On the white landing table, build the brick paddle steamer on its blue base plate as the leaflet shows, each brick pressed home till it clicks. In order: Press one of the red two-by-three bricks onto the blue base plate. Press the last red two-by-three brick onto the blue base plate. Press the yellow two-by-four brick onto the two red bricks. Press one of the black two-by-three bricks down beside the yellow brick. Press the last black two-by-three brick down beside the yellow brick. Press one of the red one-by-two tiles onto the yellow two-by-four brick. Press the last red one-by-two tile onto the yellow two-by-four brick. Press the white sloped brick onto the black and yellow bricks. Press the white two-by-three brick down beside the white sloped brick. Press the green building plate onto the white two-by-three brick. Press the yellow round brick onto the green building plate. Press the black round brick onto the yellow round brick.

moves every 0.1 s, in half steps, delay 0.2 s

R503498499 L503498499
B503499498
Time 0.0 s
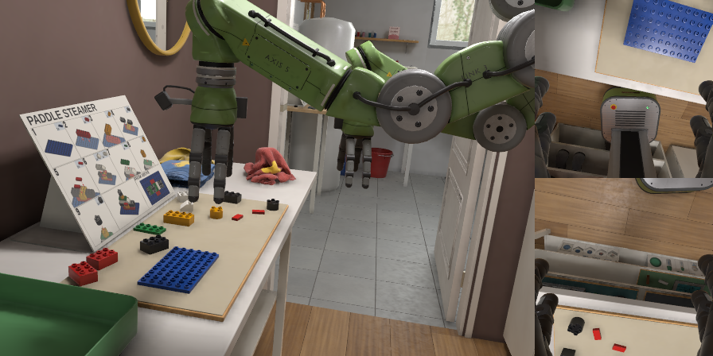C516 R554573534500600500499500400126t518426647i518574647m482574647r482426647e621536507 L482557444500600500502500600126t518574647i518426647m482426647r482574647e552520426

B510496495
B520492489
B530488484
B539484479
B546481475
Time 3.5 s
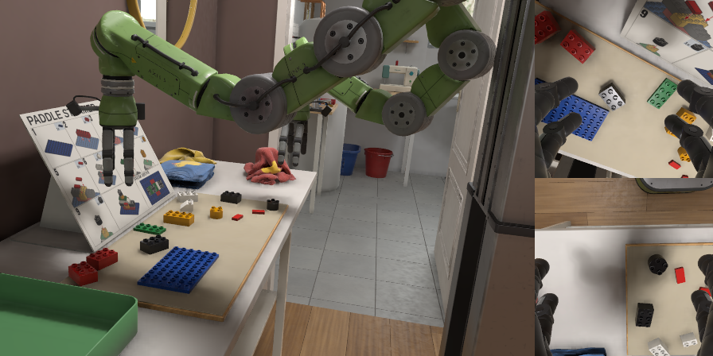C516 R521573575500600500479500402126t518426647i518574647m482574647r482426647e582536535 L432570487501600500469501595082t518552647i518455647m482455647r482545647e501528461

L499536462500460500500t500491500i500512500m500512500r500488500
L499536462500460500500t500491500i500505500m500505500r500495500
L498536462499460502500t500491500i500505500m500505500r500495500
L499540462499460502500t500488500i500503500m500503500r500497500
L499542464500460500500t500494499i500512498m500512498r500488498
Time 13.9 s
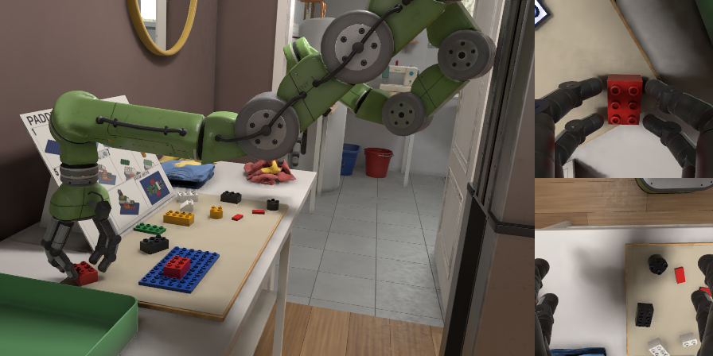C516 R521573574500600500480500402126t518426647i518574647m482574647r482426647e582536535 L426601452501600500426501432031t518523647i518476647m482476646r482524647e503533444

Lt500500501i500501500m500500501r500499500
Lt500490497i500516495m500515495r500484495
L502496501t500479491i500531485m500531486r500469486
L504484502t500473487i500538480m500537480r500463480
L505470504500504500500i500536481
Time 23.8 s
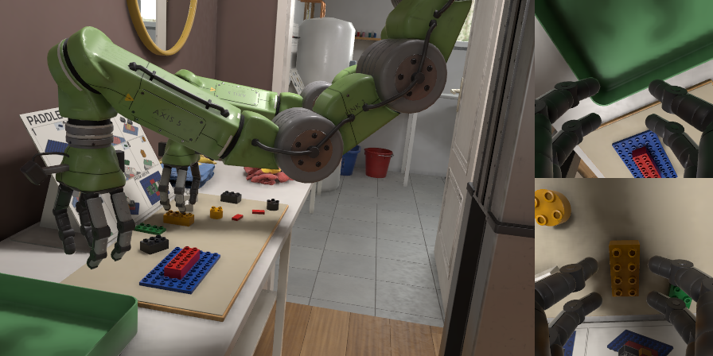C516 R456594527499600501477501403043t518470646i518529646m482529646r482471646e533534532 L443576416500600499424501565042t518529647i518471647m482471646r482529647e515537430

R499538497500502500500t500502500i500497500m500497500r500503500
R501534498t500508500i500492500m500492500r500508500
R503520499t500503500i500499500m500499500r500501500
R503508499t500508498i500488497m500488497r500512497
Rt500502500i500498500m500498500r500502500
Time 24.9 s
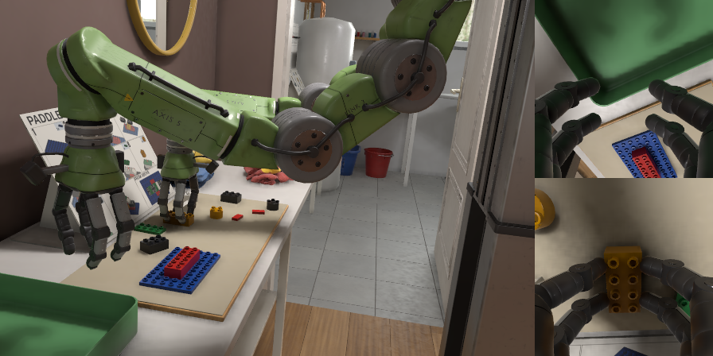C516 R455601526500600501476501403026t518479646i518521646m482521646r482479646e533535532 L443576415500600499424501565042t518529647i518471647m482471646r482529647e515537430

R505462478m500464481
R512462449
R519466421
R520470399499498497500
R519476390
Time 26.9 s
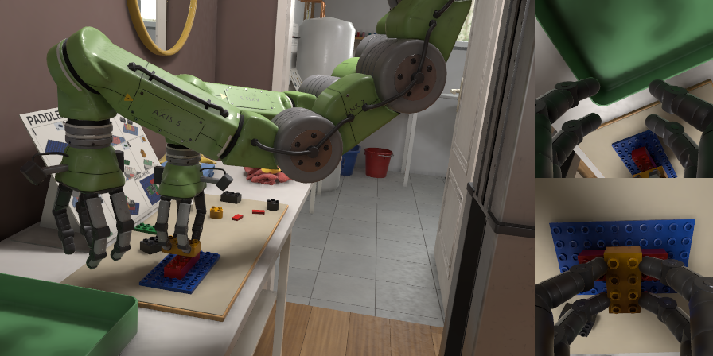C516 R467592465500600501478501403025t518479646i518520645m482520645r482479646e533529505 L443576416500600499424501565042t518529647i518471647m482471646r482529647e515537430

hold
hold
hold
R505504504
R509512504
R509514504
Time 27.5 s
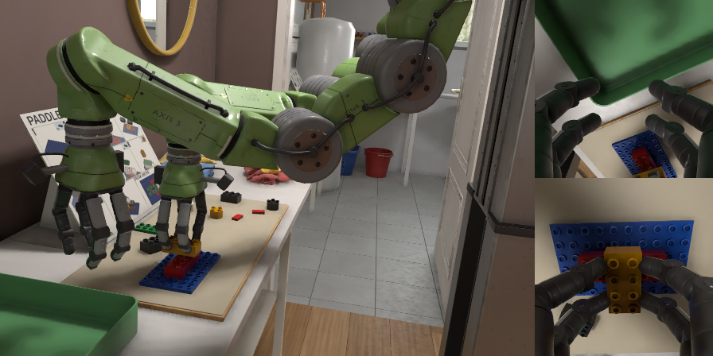C516 R467592465500600501478501403025t518479646i518520645m482520645r482479646e533529505 L443576415500600499424501565042t518529647i518471647m482471646r482529647e515537430

R504512502
hold
hold
hold
R504508502
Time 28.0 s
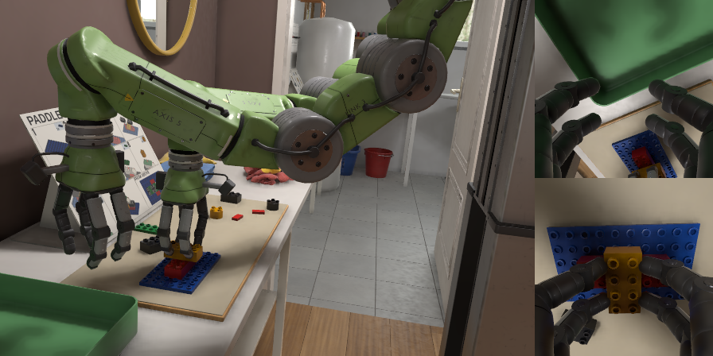C516 R468594465500600501478501403025t518479646i518520645m482520645r482479645e533530506 L443576415500600499424501565042t518529647i518471647m482471646r482529647e515537430

R504514502
R505518502
R505520504
hold
hold
hold
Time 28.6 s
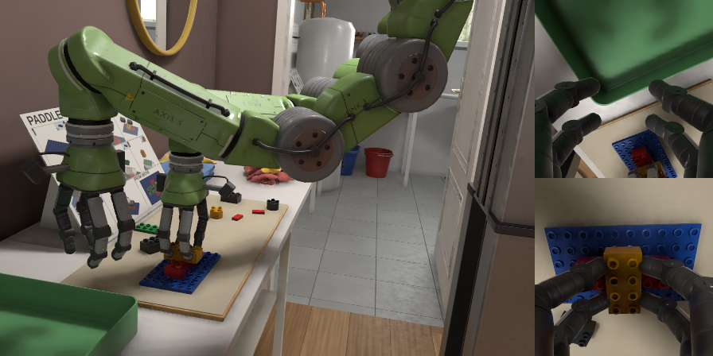C516 R468595465499600501478500403025t518480645i518520645m482520645r482479645e533530506 L443576416500600499424501565042t518529647i518471647m482471646r482529647e515537430

R505510502
R505504502t500519492i500472488m500472488r500528488
R505504502t500507498i500490497m500490497r500510497
R505502502t500499500i500500501m500500501r500500501
Rt500499500i500501500m500501500r500499500
Rt500499500i500501500m500501500r500499500
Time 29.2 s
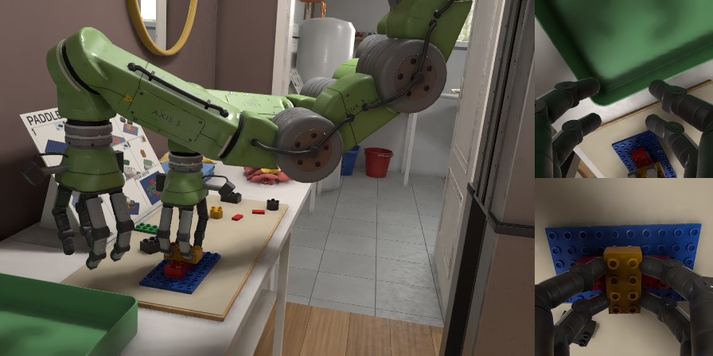C516 R468595465500600501478501403026t518479646i518521645m482521645r482479645e533530506 L443576415500600499424501565042t518529647i518471647m482471646r482529647e515537430

Rt500498499i500502499m500502499r500499499
Rt500495500i500505500m500505500r500495500
Rt500494500i500506500m500506500r500494500
Rt500496501i500505501r500495501
R501488503t500498501m500503501
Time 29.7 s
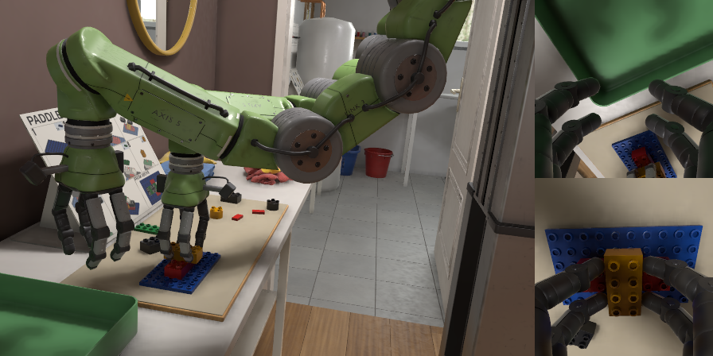C516 R468596465500600501478501403035t518474645i518525645m482525646r482475646e534530506 L443576415500600499424501565042t518529647i518471647m482471646r482529647e515537430

R501474503t500499501
R503464517r500499500
R507466547
R513474578
R516484600500502500500
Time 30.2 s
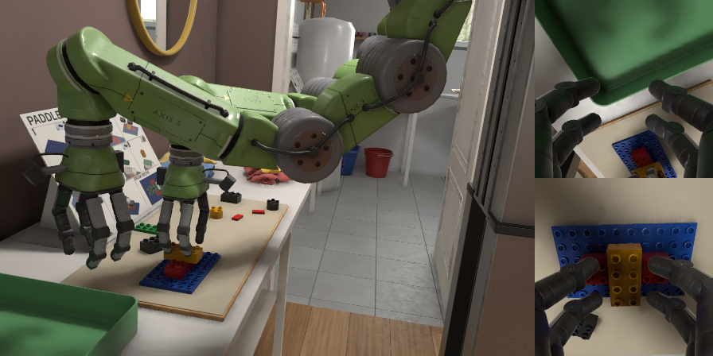C516 R468592466499600501478501403042t518471647i518529646m482529647r482471647e534530507 L443576415500600499424501565042t518529647i518471647m482471646r482529647e515537430

R519492614501504498500
R521496619501504498500
R519498618501504498500
R517500618
R516500619503502499500
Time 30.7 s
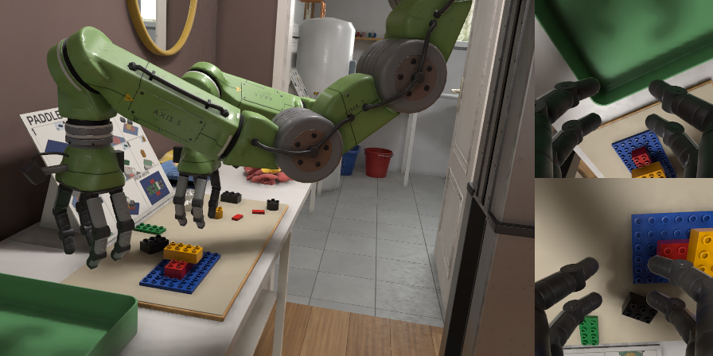C516 R471587491499600500476500403043t518471647i518529646m482529647r482470646e543537520 L443576416500600499424501565042t518529647i518471647m482471646r482529647e515537430

R516502619503504499500
R516502619
R517502618500504500500
R518502616
R520504617503504499500
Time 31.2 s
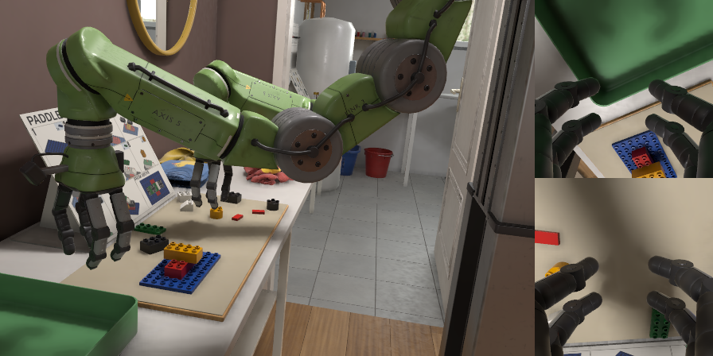C516 R475588521500600500473500404043t518471647i518529646m482529647r482470646e550540531 L443576415500600499424501565042t518529647i518471647m482471646r482529647e515537430

R519504618503504499500
R518506616e506494531
R517510613502502501500e502494529
R519514612502504501500e499496530
R520522597
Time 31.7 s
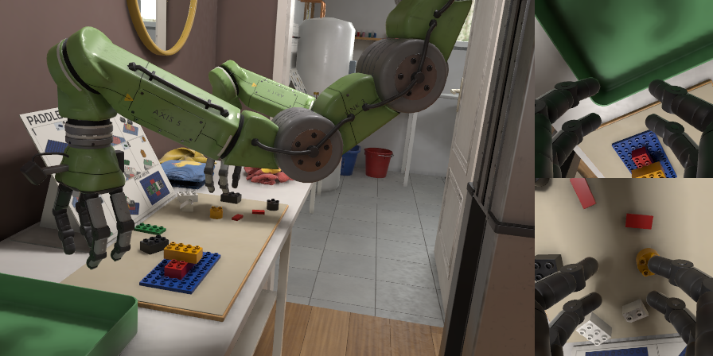C516 R479589551500600499470499405043t518471647i518529646m482529647r482470646e554540540 L443576416500600499424501565042t518529647i518471647m482471646r482529647e515537430

R513528572
R509524544
R504512520
hold
hold
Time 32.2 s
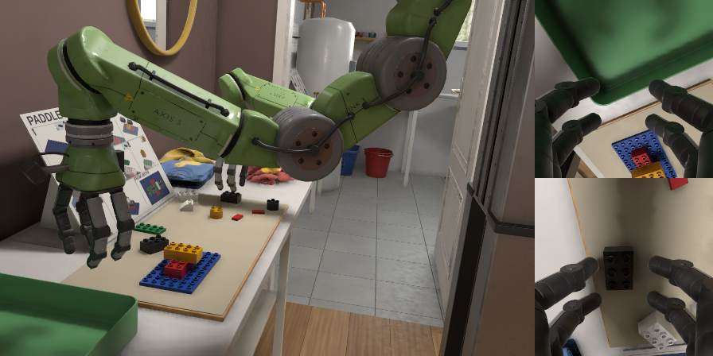C516 R483594572500600499469499405043t518471647i518529646m482529647r482470646e555540546 L443576416500600499424501565042t518529647i518471647m482471646r482529647e515536430

hold
hold
hold
R500500500
hold
hold
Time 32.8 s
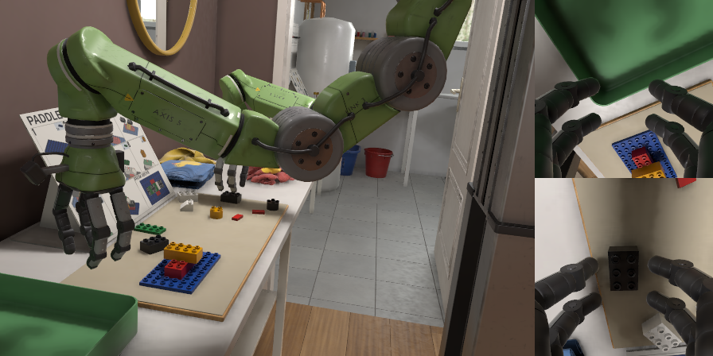C516 R483595573500600500468500405043t518471647i518529646m482529647r482470646e555541546 L443576416500600499424501565042t518529647i518471647m482471646r482529647e515536430

hold
R506502501500502500500e497512501
R509508500e500514500
R507520499501502498500e501512498
R504528500t500503500i500498500m500497500r500502500e500504500
R503528499500500500500t500509500i500492500m500491500r500508500
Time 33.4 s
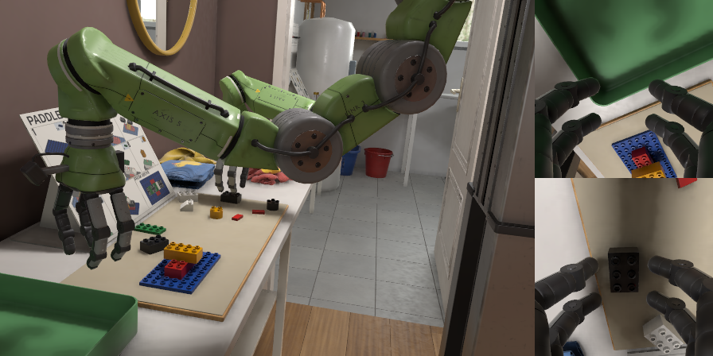C516 R483596573500600500468500405043t518471647i518529646m482529647r482470646e555542546 L443576416500600499424501565042t518529647i518471647m482471646r482529647e515537430

R502520501t500503500i500499500m500498500r500502500
Rt500508498i500488497m500488497r500512497
Rt500502500i500498500m500498500r500502500
Rt500504500i500496500m500496500r500504500
Rt500507498i500491498m500490497r500510498
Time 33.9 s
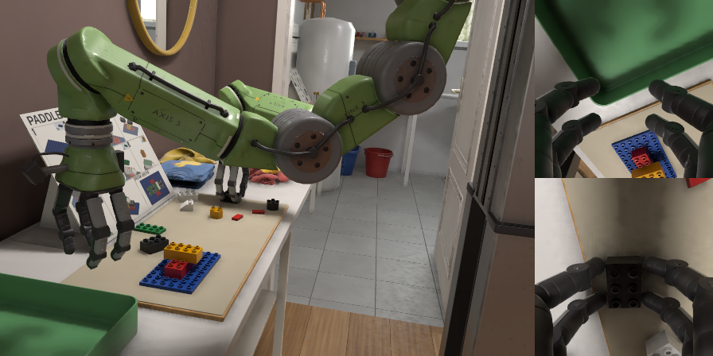C516 R483601572500600500467500405032t518477646i518524646m482524646r482476646e555543545 L443576416500600499424501565042t518529647i518471647m482471646r482529647e515537430

R502496501t500518493i500474490m500474489r500526490
R503486499t500527487i500462480m500462479r500537480
R502472495500496500500
R499460473500486500500m500464481r500536481
R496458452500476500500t500525488
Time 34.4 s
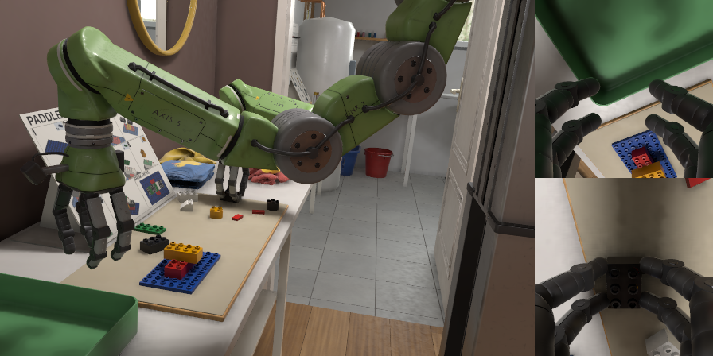C516 R483600573500600501467501405026t518480646i518521646m482520646r482479646e555543545 L443576416500600499424501565042t518529647i518471647m482471646r482529647e515537430

R494464436500468500500
R493472429498464499500
R493480424498462499500
R490484425498462499500
R490486425500462500500
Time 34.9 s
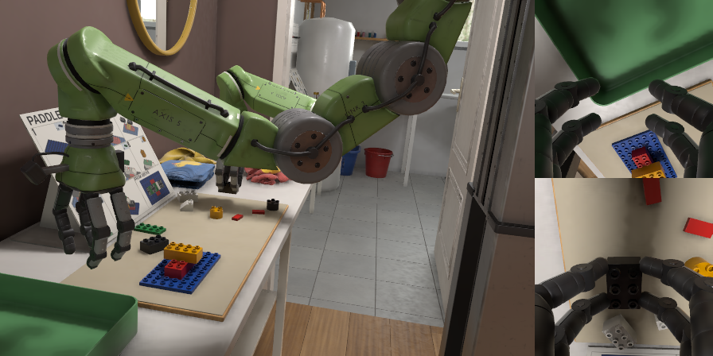C516 R482591560500600501489501401025t518480646i518521646m482520645r482479645e556541542 L443576416500600499424501565042t518529647i518471647m482471646r482529647e515537430

R491486428500462500500
R492488426498462499500
R493490424498462499500
R493492424497462501500
R492492426497462501500
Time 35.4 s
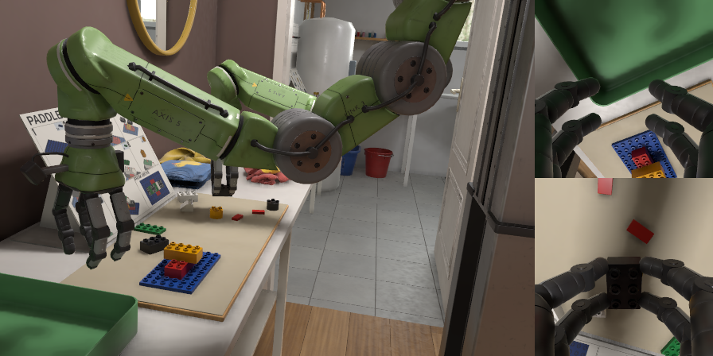C516 R479588541500600501523501403025t518480646i518521646m482520645r482479645e554539537 L443576416500600499424501565042t518529647i518471647m482471646r482529647e515537430

R492492426499462502500
R490494425500462500500
R491496428498462499500
R489494427497462501500
R489496427497462501500
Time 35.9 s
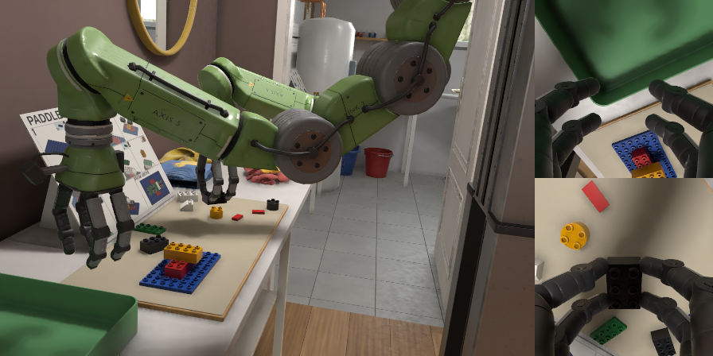C516 R476586519500600501557501418025t518480646i518521646m482520645r482479645e550537530 L443576416500600499424501565042t518529647i518471647m482471646r482529647e515537430

R489496427499462502500
R491496428500462500500
R492496426498462499500
R494496427497462501500
R496498426497462501500
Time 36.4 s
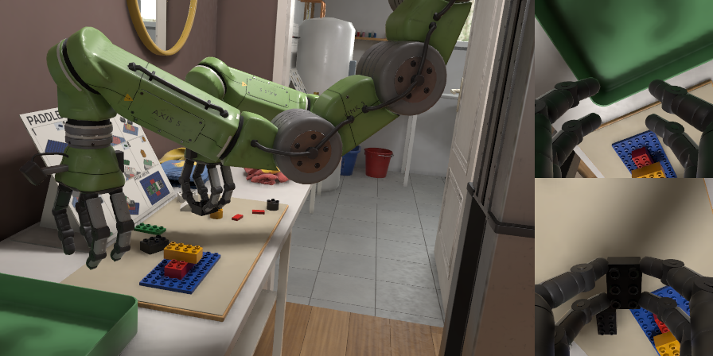C516 R473586502500600501580500439025t518480646i518521646m482520645r482479645e545535524 L443576415500600499424501565042t518529647i518471647m482471646r482529647e515537430

R496498426499462502500
R495502429499464502500
R495506443497470501500
R497510459497478501500
R500508480
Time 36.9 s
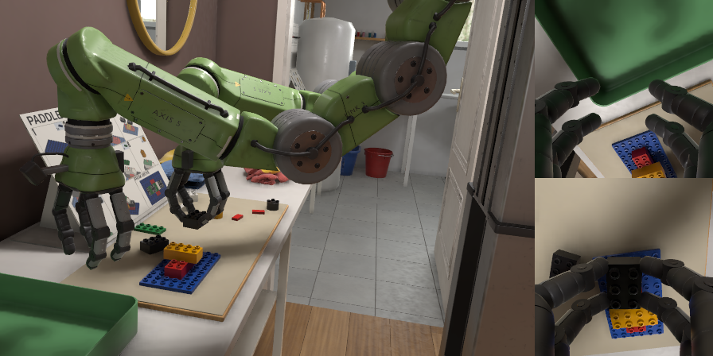C516 R470586482500600501595500469025t518480646i518521646m482520645r482479645e540531515 L443576415500600499424501565042t518529647i518471647m482471646r482529647e515537430

hold
hold
hold
R502498501500500500500
hold
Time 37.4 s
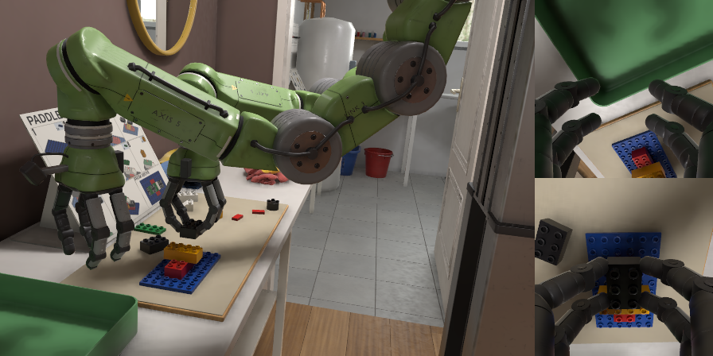C516 R470588477500600500598500479025t518480646i518521646m482520645r482479645e538531513 L443576416500600499424501565042t518529647i518471647m482471646r482529647e515537430

R502502501
R502508501
R502516501
R503524499500498500500
R503524499
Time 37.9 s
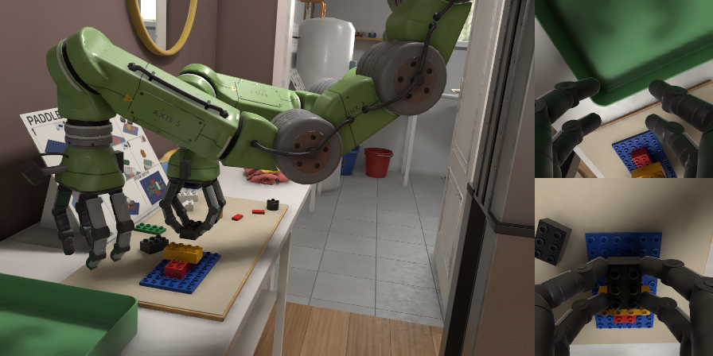C516 R470588476500600500598500479025t518480646i518521646m482520645r482479645e538531512 L443576415500600499424501565042t518529647i518471647m482471646r482529647e515537430

R501518498
R500512500
R502508501
R502506501
hold
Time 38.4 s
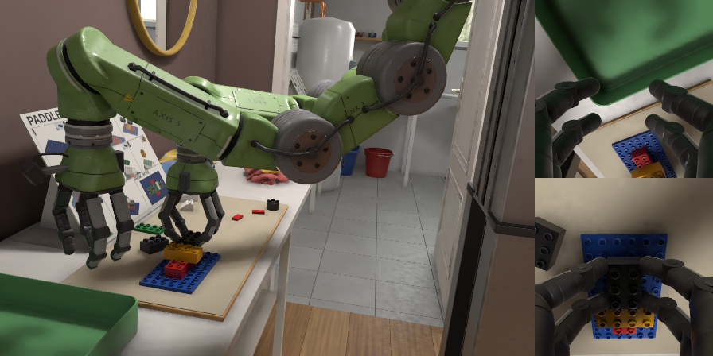C516 R469594476500600500598500480025t518480646i518521646m482520645r482479645e537532512 L443576415500600499424501565042t518529647i518471647m482471646r482529647e515537430

hold
hold
hold
R502504501502500501500
R504510502
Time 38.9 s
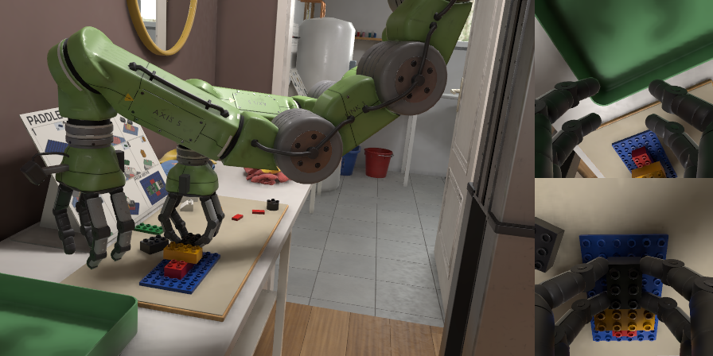C516 R469595476500600500598500480025t519480646i518521646m482521645r482480645e537532512 L443576416500600499424501565042t518529647i518471647m482471646r482529647e515537430

R504516502504500500500
R502520501
R502518501
R504516502503500499500
hold
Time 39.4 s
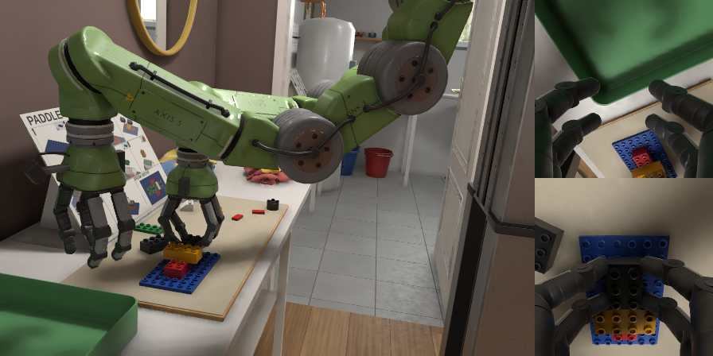C516 R469596476500600502598501480025t519481645i518521645m482521645r482480645e537531511 L443576416500600499424501565042t518529647i518471647m482471646r482529647e515537430

hold
R503508503
R504502502t500519492i500472488m500471488r500527488
R504500502t500507498i500490497m500490497r500510497
Rt500499500i500500501m500500501r500500501
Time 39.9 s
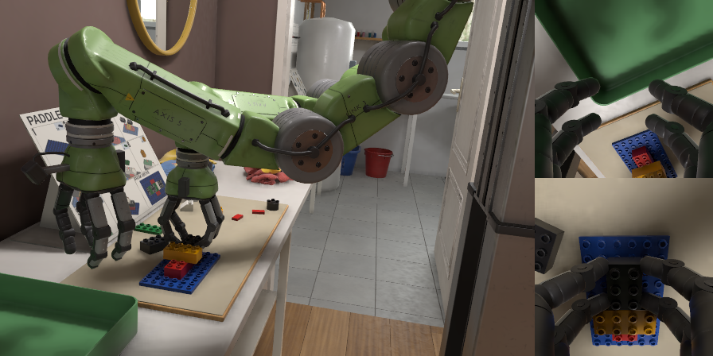C516 R469595476500600502598500480025t519480645i518521645m482521645r482480645e537531511 L443576416500600499424501565042t518529647i518471647m482471646r482529647e515537430

R504500502t500499500i500501500m500501500r500499500
R504500502t500498500i500501500m500501500r500499500
Rt500498499i500501499m500501499r500498499
Rt500495500i500505500m500505500r500495500
Rt500494500i500506500m500506500r500493500
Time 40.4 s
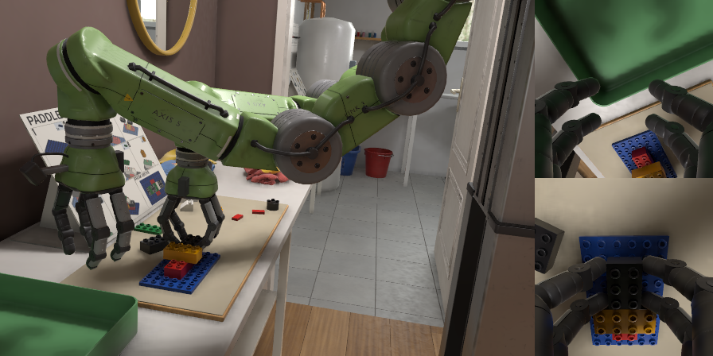C516 R469595476500600503598500480030t519478646i518524646m482523646r482477646e537531511 L443576415500600499424501565042t518529647i518471647m482471646r482529647e515537430

Rt500495501i500504501m500505501r500493501
Rr500496501
R503498503
hold
Rt500499500
